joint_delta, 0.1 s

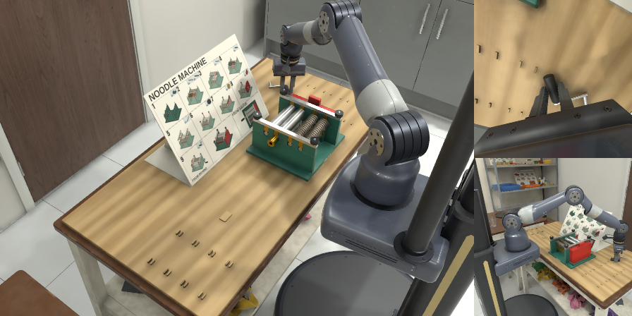R joints 43 74 46 0 61 -165, 518 -420 776, 0 0 -100, 85 53 0, 22. Torso joints 505. Base. Camera -15 927 1791, 35 -64 -69, -87 -49 1

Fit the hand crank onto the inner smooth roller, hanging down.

R500501499500500500478 B500500500
